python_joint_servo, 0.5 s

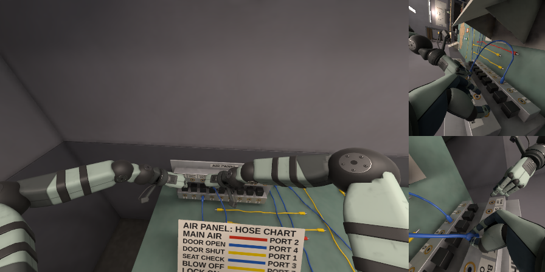R joints 117 13 44 101 14 4 -92, 532 10 1028, 39 -11 -91, 14 99 -5, 0, tips 6 31 103, 15 44 105, 6 38 52, -9 36 47. L joints 108 59 63 115 29 -3 -133, 507 160 1052, 50 0 -86, -1 100 0, 16, tips 12 -19 104, 13 -60 106, 5 -36 62, -9 -34 55. Torso joints 842. Base. Camera 143 11 1593, 81 9 -58, 11 -99 0
right.servo_j([2.049, 0.230, 0.765, 1.762, 0.238, 0.078, -1.598])
right.gripper.move(0.000)
right.move_thumb(0.006, 0.031, 0.103)
right.move_index(0.015, 0.044, 0.105)
right.move_middle(0.006, 0.038, 0.052)
right.move_ring(-0.009, 0.036, 0.047)
left.servo_j([1.881, 1.026, 1.097, 2.005, 0.504, -0.060, -2.317])
left.gripper.move(0.016)
left.move_thumb(0.012, -0.019, 0.104)
left.move_index(0.013, -0.060, 0.106)
left.move_middle(0.005, -0.036, 0.062)
left.move_ring(-0.009, -0.034, 0.055)
torso.move(0.842)
base.move(0.000, 0.000, 0.000)

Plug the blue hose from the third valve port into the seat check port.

right.servo_j([2.044, 0.210, 0.773, 1.755, 0.243, 0.086, -1.584])
right.move_thumb(0.021, 0.053, 0.094)
right.move_index(0.018, 0.023, 0.095)
right.move_ring(-0.009, 0.036, 0.048)
left.move_thumb(0.012, -0.020, 0.104)
left.move_middle(0.005, -0.037, 0.062)
